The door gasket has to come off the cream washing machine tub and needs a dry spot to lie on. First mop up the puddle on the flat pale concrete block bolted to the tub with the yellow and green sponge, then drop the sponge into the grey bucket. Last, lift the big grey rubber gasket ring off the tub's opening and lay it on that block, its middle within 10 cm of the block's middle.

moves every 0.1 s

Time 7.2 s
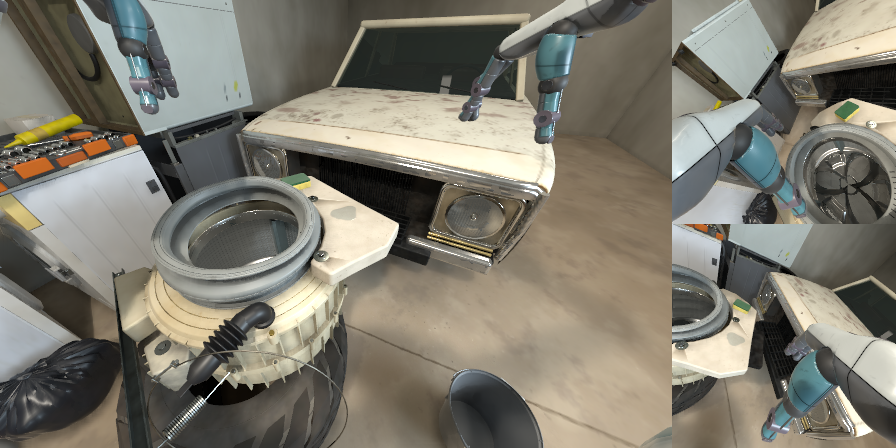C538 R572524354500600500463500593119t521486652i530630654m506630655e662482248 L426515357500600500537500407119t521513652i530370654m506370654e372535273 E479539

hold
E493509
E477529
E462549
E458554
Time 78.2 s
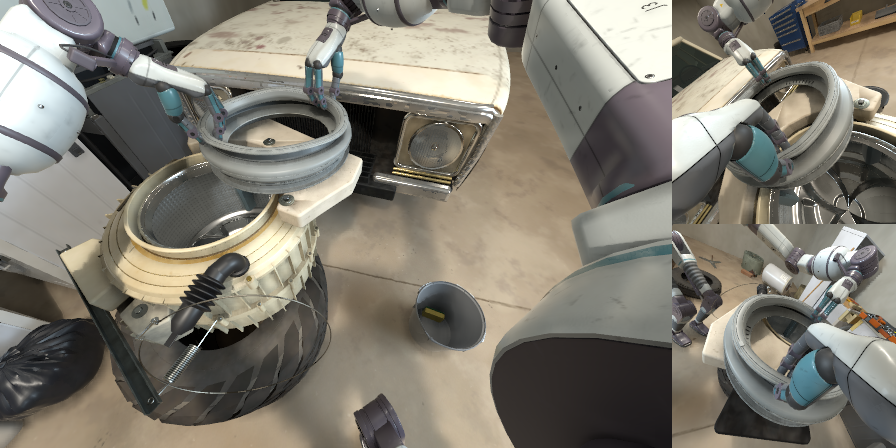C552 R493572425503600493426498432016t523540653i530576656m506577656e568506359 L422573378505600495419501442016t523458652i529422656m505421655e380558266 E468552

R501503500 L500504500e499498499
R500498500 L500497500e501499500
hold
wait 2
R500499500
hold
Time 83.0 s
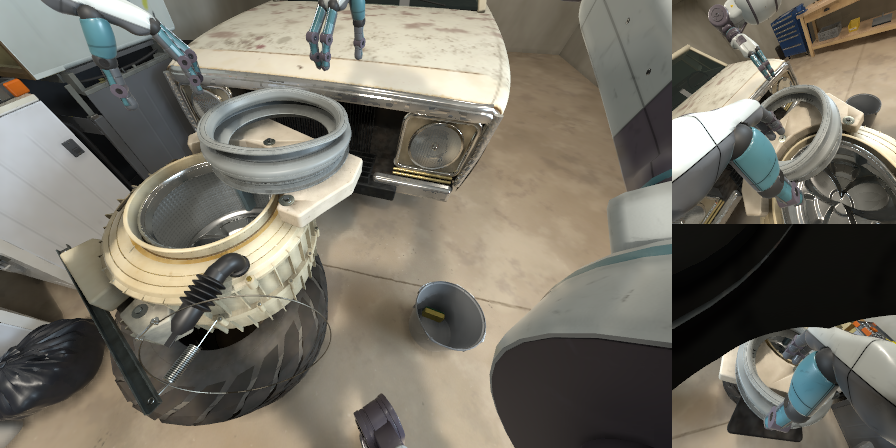C552 R505543420503600494426498432100t521498653i530618655m506618654e579493353 L415544368505600496419501442100t521502653i530382655m506382654e375544263 E468552

R526487487 L485487476
R528488486 L483489473
R530490486 L482490472
R530492486 L481492473
R528494486 L483494475
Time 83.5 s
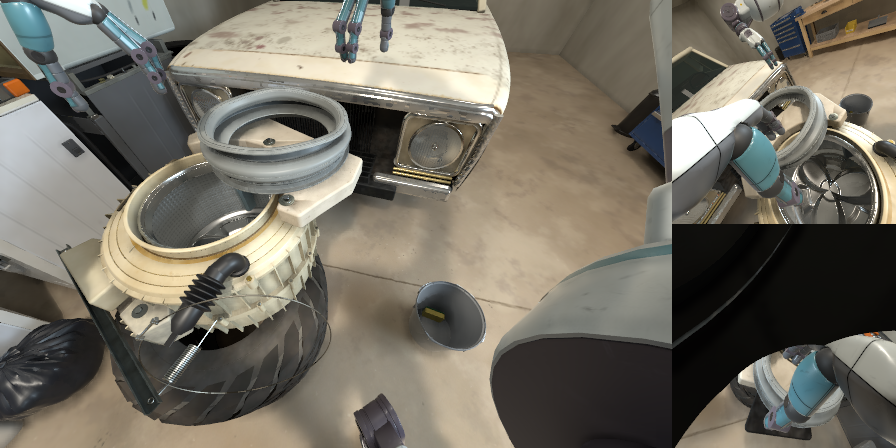C552 R520538412503600494426498433100t521498653i530618655m506618654e596490347 L406539353505600496419502442100t521502653i530382655m506382654e367545252 E468552

R523496489 L487495480
R516498492 L490497485
R508500497 L495500493
L498501498
R500500501
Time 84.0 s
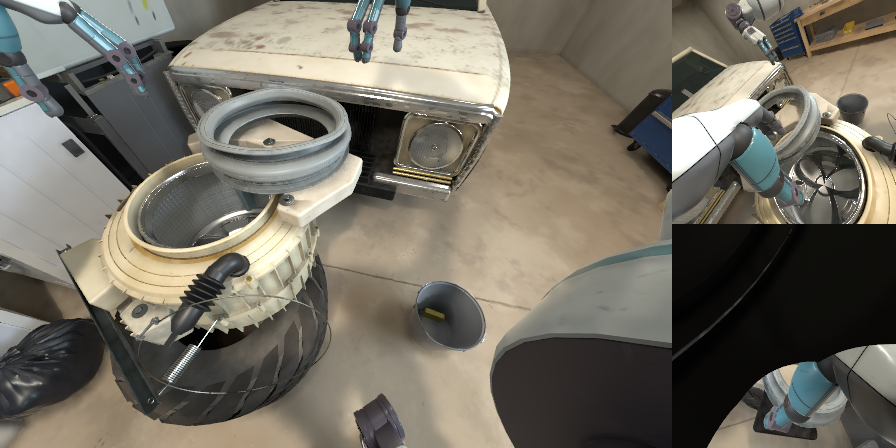C552 R526537410503600494426498433100t521498653i530618655m506618654e603491344 L402538348505600496419501442100t521502653i530382655m506382654e364546247 E468552

hold
hold
hold
hold
hold
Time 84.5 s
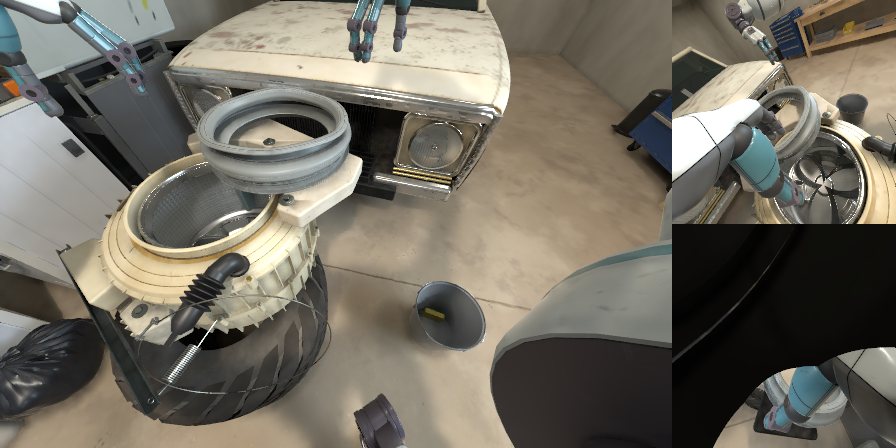C552 R526537410503600494426498433100t521498653i530618655m506618654e603491344 L402538348505600495419501442100t521502653i530382655m506382654e364546247 E468552

hold
hold
hold
hold
hold
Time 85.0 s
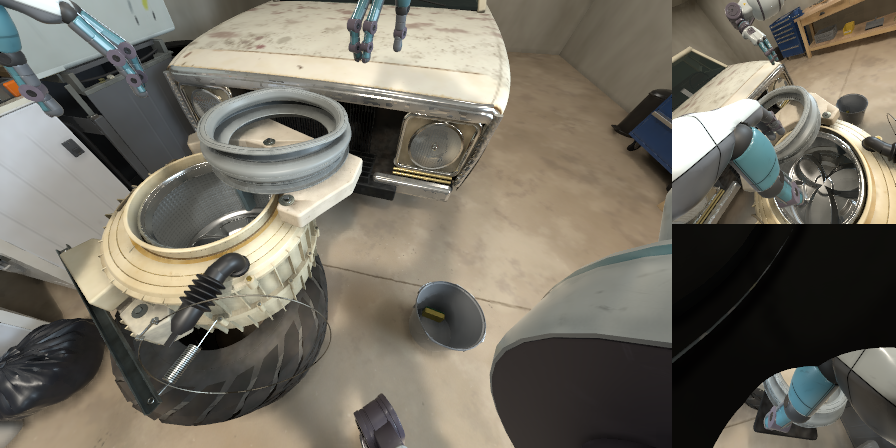C552 R526537410503600494426498433100t521498653i530618655m506618654e603491344 L402538348505600495419501442100t521502653i530382655m506382654e364546247 E468552

done
